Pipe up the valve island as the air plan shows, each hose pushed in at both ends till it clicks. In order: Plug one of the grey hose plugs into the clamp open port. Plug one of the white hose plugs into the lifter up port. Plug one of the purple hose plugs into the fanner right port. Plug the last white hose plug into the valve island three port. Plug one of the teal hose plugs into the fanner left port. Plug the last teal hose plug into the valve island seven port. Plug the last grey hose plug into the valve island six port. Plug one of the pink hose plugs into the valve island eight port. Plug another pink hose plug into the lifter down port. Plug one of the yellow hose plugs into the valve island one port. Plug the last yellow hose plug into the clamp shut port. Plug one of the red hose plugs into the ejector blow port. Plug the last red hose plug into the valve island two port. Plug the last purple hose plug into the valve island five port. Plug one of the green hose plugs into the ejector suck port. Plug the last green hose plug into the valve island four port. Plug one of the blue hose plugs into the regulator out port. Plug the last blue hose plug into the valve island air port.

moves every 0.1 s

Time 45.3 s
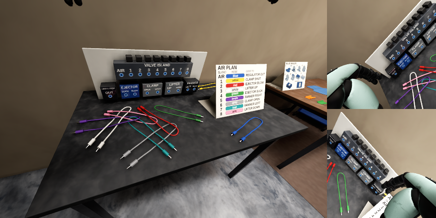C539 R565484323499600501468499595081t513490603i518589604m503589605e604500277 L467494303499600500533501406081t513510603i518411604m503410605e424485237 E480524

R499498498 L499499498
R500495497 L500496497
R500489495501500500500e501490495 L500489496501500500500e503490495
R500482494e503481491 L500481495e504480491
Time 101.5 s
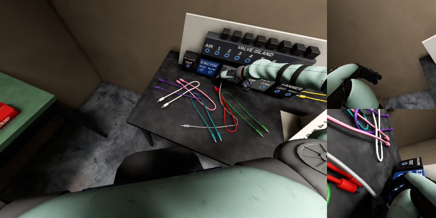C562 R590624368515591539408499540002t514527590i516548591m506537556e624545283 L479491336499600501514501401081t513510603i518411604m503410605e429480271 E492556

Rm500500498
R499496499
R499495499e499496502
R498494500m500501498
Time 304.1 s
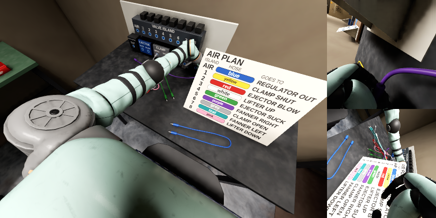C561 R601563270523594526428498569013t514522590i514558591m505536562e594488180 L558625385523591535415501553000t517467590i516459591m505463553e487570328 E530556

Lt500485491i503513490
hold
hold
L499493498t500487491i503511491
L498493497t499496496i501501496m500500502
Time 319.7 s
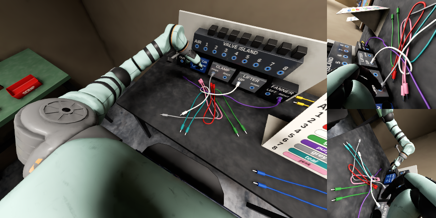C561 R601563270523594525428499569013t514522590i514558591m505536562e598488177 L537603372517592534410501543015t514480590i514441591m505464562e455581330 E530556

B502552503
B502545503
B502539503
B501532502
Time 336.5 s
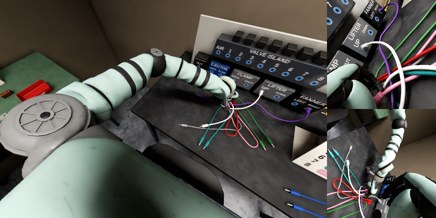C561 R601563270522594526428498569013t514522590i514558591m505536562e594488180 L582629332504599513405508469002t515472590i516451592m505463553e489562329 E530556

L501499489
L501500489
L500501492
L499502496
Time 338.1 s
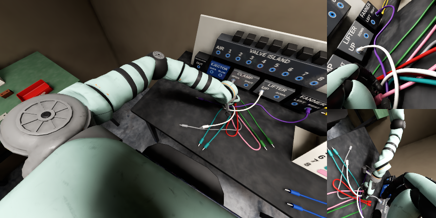C561 R601563270522594526428498569013t514522590i514558591m505536562e594488180 L583630327504599513405508469007t515475591i515446592m505464562e490563328 E530556

L499496499
L499494499
L498491500
L498487500i500501499
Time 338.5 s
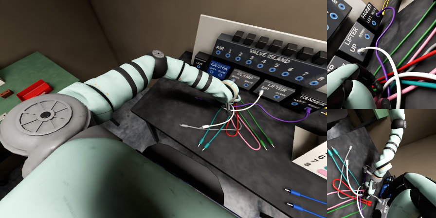C561 R601563270522594526428498569013t514522590i514558591m505536562e594488180 L583628327504599513405508469008t515475590i515445592m505463562e490562329 E530556

L498482500501498500500
L497478502503496501500i500501500
L495479506505494502500
L492481510506493503500
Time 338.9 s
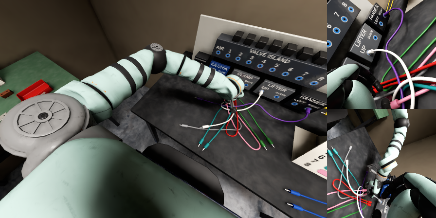C561 R601563270522594526428498569013t514522590i514558591m505536562e594488180 L582620329502598518407508463008t515475590i515446592m505463562e490557330 E530556

L490484513505493503500
L489487515504494502500
L489491514504495502500e497490503
L490493513504496501500
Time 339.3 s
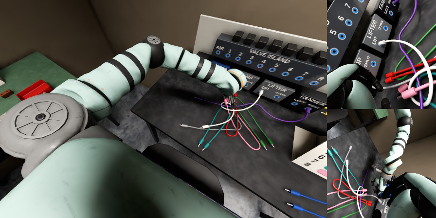C561 R601563270522594526428498569013t514522590i514558591m505536562e594488180 L577615335496597524411508455008t515475590i515446592m505463562e488552332 E530556

L492495511503497501500
L494496508501498501500
L496497504
hold
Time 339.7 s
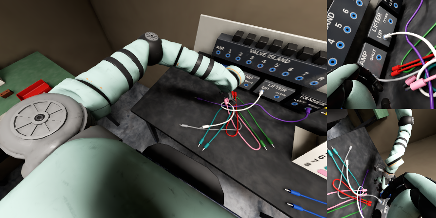C561 R601563270522594526428498569013t514522590i514558591m505536562e594488180 L575614339494596526412508453008t515475590i515446592m505463562e487551332 E530556

hold
L493499499501496501500t500503500i500497499
L487500500501492501500t499505501i499495500
L481500500502488501500t499505500
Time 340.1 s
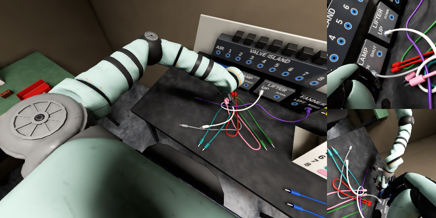C561 R601563270522594526428498569013t514522590i514558591m505536562e594488180 L572614339492596527415507448011t514477590i514444591m505463562e486551333 E530556

L477501500502486502500
L476502501502485502500t500501500
L476504501501484502500
L477506501501484503500
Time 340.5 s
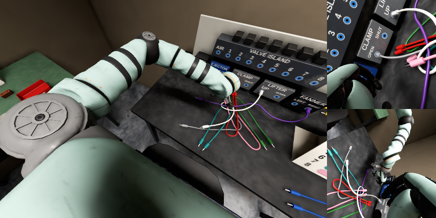C561 R601563270522594526428498569013t514522590i514558591m505536562e594488180 L562616340483595526429507430015t514480591i514441592m505463562e485551334 E530556

L477507502502484503500
L478507502502484503500e503500499
L478508503502485503500e503500499
L479512503501487502500
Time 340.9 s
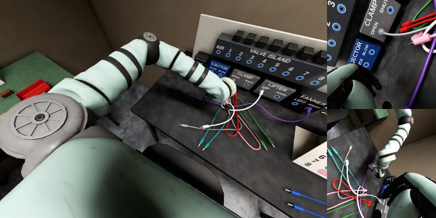C561 R601563270522594526428498569013t514522590i514558591m505536562e594488180 L553619341474594524447507415015t514480591i514441592m505463562e485551333 E530556

L482516503500489501500
L487515502500492500500
L490511501500495500500
L494506501
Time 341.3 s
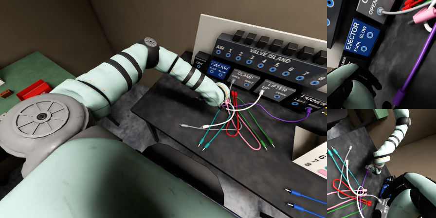C561 R601563270522594526428498569013t514522590i514558591m505536562e594488180 L547626342470593520458506409015t514480591i514441592m505463562e484555333 E530556

hold
hold
L499498499
L499499499
L499505500
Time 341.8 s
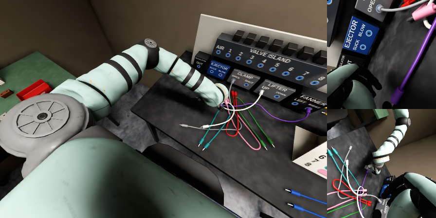C561 R601563270522594526428498569013t514522590i514558591m505536562e594488180 L546627342470593520459506409015t514480591i514441592m505463562e484556333 E530556

L498511500500499500500
L498513500
L498512500500499499500
L498506500
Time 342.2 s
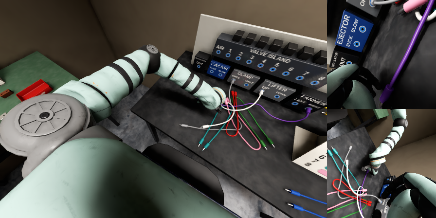C561 R601563270522594526428498569013t514522590i514558591m505536562e594488180 L546633342470593519460506408015t514480591i514441592m505463562e485560332 E530556

hold
L499499500
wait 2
L499499499
L499500499
L498500500
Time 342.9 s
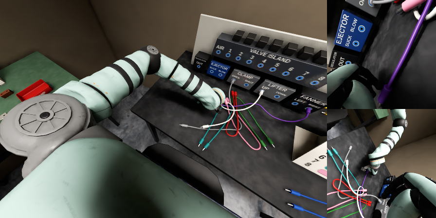C561 R601563270522594526428498569013t514522590i514558591m505536562e594488180 L546634342470593519460506408015t514480591i514441592m505463562e485560332 E530556

L498500500
L499500500
L499500499
L499500499
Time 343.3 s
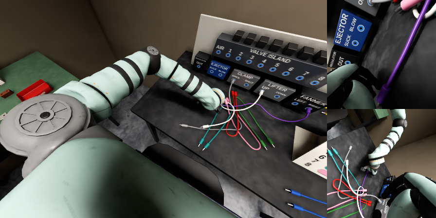C561 R601563270522594526428498569013t514522590i514558591m505536562e594488180 L546634342470593519460506408015t513480590i514441592m505463562e485561332 E530556

L499501499
L499498500
hold
hold
hold
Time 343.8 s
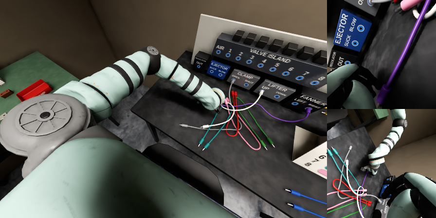C561 R601563270522594526428498569013t514522590i514558591m505536562e594488180 L546634342470594519460506408015t514480590i514441592m505463562e485561332 E530556

L498499499
hold
Lt501497500i501503500
Lt501495500i501505500
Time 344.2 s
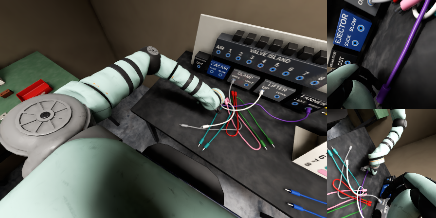C561 R601563270522594526428498569013t514522590i514558591m505536562e594488180 L546634342470594519460506408013t514478590i514443592m505463562e485561332 E530556

Li501505500
Li500505500
Li500505500
Lt500499500i500505500
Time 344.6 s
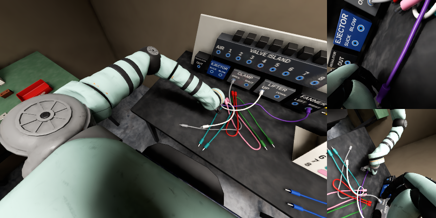C561 R601563270522594526428498569013t514522590i514558591m505536562e594488180 L546634342470594519460506408006t515475590i515449592m505463562e485561332 E530556

Lt500498500i501505500
Lt500497500
Lt500496498i501505497m500500499
Lt501490495i502511493m500500497
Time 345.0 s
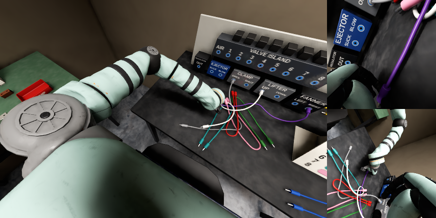C561 R601563270522594526428498569013t514522590i514558591m505536562e594488180 L546634342470594519460506408004t515473591i515451592m505463562e485561332 E530556

Lt502485491i503515489
Lt501490495i502510494m500500497
Lt501495498i501506497m500500497
Lt501496498
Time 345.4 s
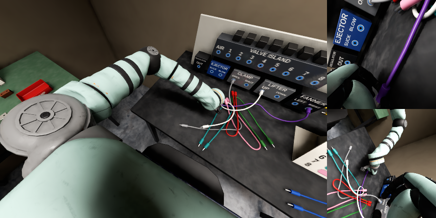C561 R601563270522594526428498569013t514522590i514558591m505536562e594488180 L546634342470594519460506408003t515473590i515452591m505463558e485561332 E530556

Lm500500497
hold
hold
L502497499i501505497m500500498
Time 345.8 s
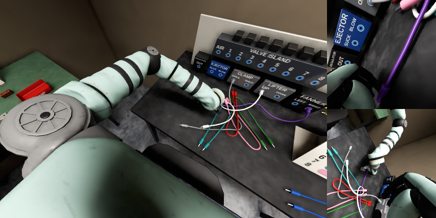C561 R601563270522594526428498569013t514522590i514558591m505536562e594488180 L546634342470593519460506408003t515473589i515452591m505463555e485561332 E530556

L505496497
L508496496
L510496495t500493498i501507497m500499499
L511496494
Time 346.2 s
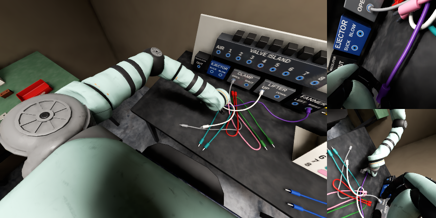C561 R601563270522594526428498569013t514522590i514558591m505536562e594488180 L550633341470593519460506408003t515473589i515452591m505463554e488561330 E530556

L512497494
L511498494
L511498494
L511498495
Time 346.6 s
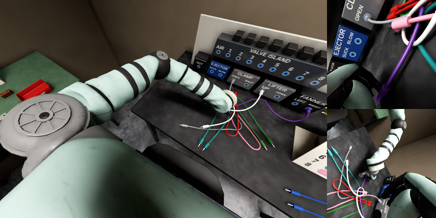C561 R601563270522594526428498569013t514522590i514558591m505536562e594488180 L556633338470593519460506408003t514473590i515452592m505462553e493562327 E530556

L511498495
L512498494500499500500
L511498494
L510498494500500499500
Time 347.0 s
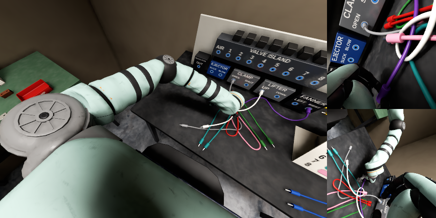C561 R601563270522594526428498569013t514522590i514558591m505536562e594488180 L562633336470593519461506408003t514473590i515452592m505462553e498563323 E530556

L509498495
L506498497
L504498497
hold
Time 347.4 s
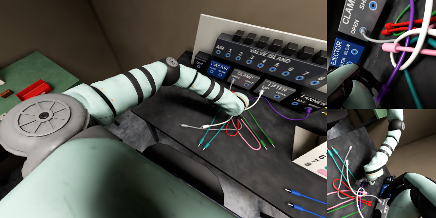C561 R601563270522594526428498569013t514522590i514558591m505536562e594488180 L565633334470594519461506408003t514473590i515452592m505462553e500564321 E530556

hold
hold
Lt502493497
hold
L500498499
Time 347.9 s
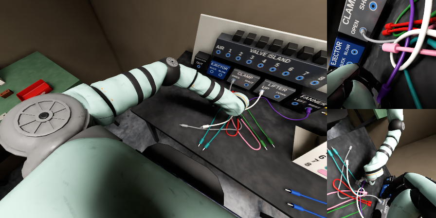C561 R601563270522594526428498569013t514522590i514558591m505536562e594488180 L565633334470594519461506408003t515473590i515452592m505462553e500564321 E530556

L502497498
L504495497500499500500
L505493496
L506493496
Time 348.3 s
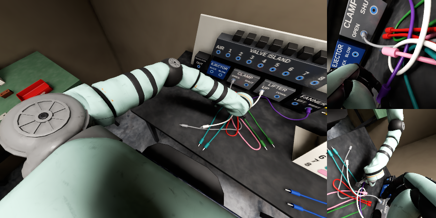C561 R601563270522594526428498569013t514522590i514558591m505536562e594488180 L567631333470594518462506408003t515473590i515452592m505462553e502563319 E530556

L507495496
L507496495
L507497495
L508498495
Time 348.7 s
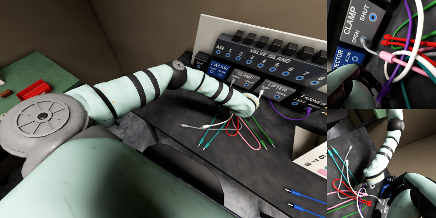C561 R601563270522594526428498569013t514522590i514558591m505536562e594488180 L571630331470594518462506408003t515473590i515452592m505462553e505563316 E530556

L508498496
L507498496
L506498496
L505498497
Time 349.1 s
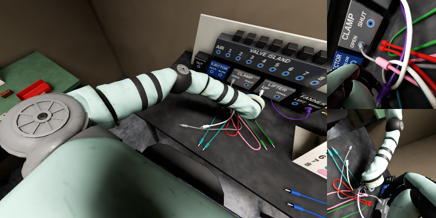C561 R601563270522594526428498569013t514522590i514558591m505536562e594488180 L575630330470594518462506408003t515473590i515452592m505462553e508564313 E530556

L503497498
L502498498
hold
hold
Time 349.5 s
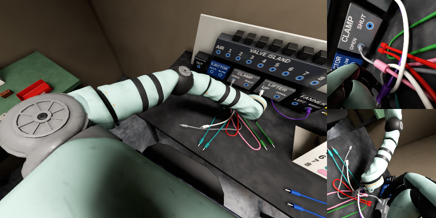C561 R601563270522594526428498569013t514522590i514558591m505536562e594488180 L576630329470594518462506408003t515473590i515452592m505462553e509564311 E530556

L498498500
hold
hold
hold
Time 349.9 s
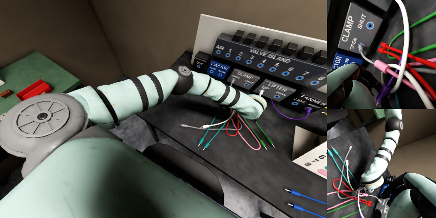C561 R601563270522594526428498569013t514522590i514558591m505536562e594488180 L576630329470594518462506408003t515473590i515452592m505462553e509564311 E530556

hold
hold
hold
hold
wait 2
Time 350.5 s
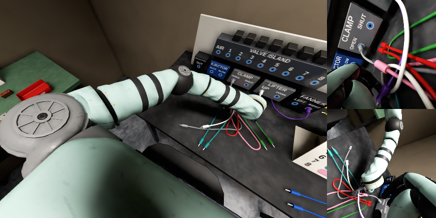C561 R601563270522594526428498569013t514522590i514558591m505536562e594488180 L576630329470594518462506408003t515473590i515452592m505462553e509564311 E530556

hold
hold
hold
hold
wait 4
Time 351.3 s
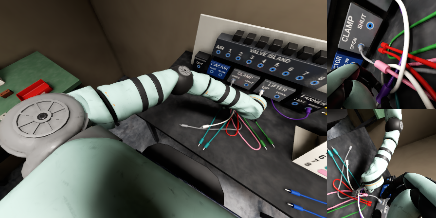C561 R601563270522594526428498569013t514522590i514558591m505536562e594488180 L576630329470594518462506408003t515473590i515452592m505462553e509564311 E530556

hold
hold
hold
hold
L499500499
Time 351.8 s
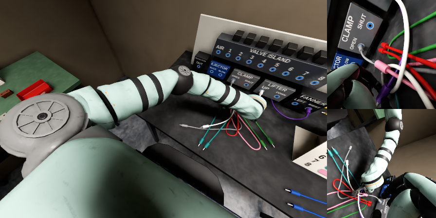C561 R601563270522594526428498569013t514522590i514558591m505536562e594488180 L576630329470594518462506408003t515473590i515452592m505462553e509564311 E530556

L500501499
L499500499
hold
L499499499
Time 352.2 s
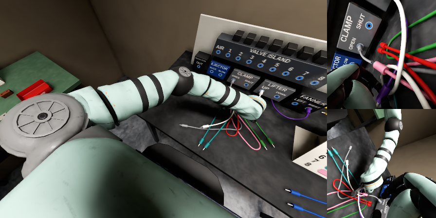C561 R601563270522594526428498569013t514522590i514558591m505536562e594488180 L576631329470594519462506408003t515473590i515452592m505462553e510565311 E530556

hold
hold
hold
Lt500494498
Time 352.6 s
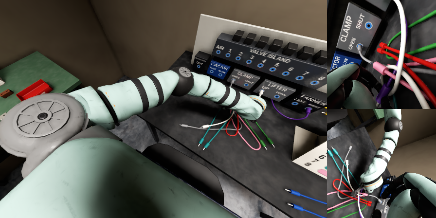C561 R601563270522594526428498569013t514522590i514558591m505536562e594488180 L576631329470594518462506408003t515473590i515452592m505462553e510565311 E530556

Lt500498500i500503499
Lt500501500i500499500
Lt500501500i500499500
Lt500502499i500498499
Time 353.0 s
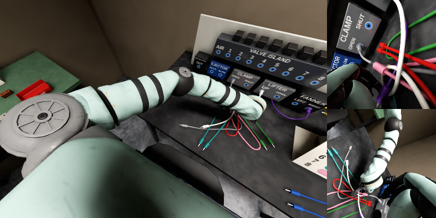C561 R601563270522594526428498569013t514522590i514558591m505536562e594488180 L576631329470594518462506408006t515474590i515450592m505462553e510565311 E530556

Lt500503500i500498499
Lt500505500i500496499
Lt499503500i499495500m500501502
Lt499500500m500500505
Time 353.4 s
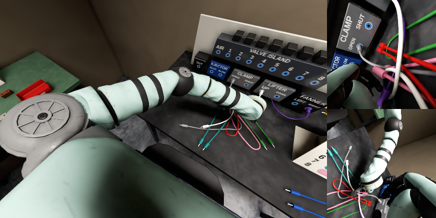C561 R601563270522594526428498569013t514522590i514558591m505536562e594488180 L576631329470594519462506408011t515478590i515447591m505462553e510565311 E530556

Lm500500505
Lm500500505
Lm500501504
Lm500501504
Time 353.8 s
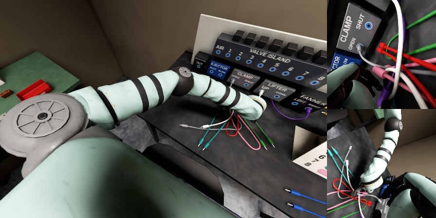C561 R601563270522594526428498569013t514522590i514558591m505536562e594488180 L576631329470594519462506408011t514478590i514444592m505463560e510565311 E530556

hold
hold
L498495500
L497491500
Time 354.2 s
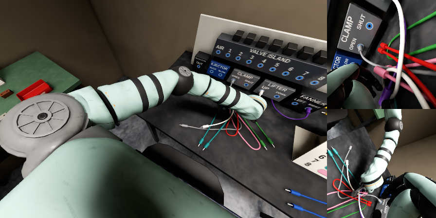C561 R601563270522594526428498569013t514522590i514558591m505536562e594488180 L576630329470594519462506408011t514477590i514444592m505464562e509564311 E530556

L497487501500498499500
L498485501499497498500e501490503
L501486502499493497500e504491499
L503487505499489497500e507495493
